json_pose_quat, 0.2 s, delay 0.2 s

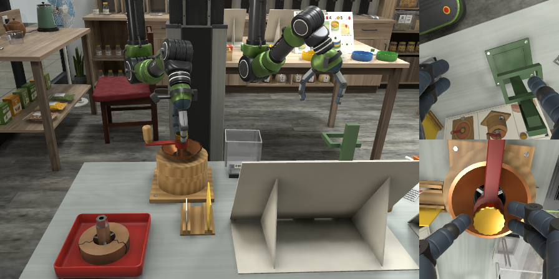R 459 -57 921, 0 0 -100, -99 -15 0, 42, tips 0 -31 146, 12 29 147, -12 29 146. L 364 381 999, 0 -1 -100, 40 92 -1, 92, tips 0 55 146, 12 -54 147, -12 -54 147. Base. Camera 1419 -36 1356, -90 6 -43, 6 100 1
{"right": {"position": [0.459, -0.057, 0.921], "rotation": [0.000, 0.759, -0.651, -0.002], "gripper": 0.042, "thumb": [0.000, -0.031, 0.146], "index": [0.012, 0.029, 0.147], "middle": [-0.012, 0.029, 0.146]}, "left": {"position": [0.364, 0.381, 0.999], "rotation": [0.000, -0.204, -0.979, 0.004], "gripper": 0.092, "thumb": [0.000, 0.055, 0.146], "index": [0.012, -0.054, 0.147], "middle": [-0.012, -0.054, 0.147]}, "base": [0.000, 0.000, 0.000]}

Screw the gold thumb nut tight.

{"right": {"rotation": [0.000, 0.758, -0.652, -0.002], "gripper": 0.030, "thumb": [0.000, -0.023, 0.146], "index": [0.012, 0.022, 0.147], "middle": [-0.012, 0.023, 0.146]}, "left": {"position": [0.364, 0.381, 1.000], "thumb": [0.000, 0.054, 0.146]}}
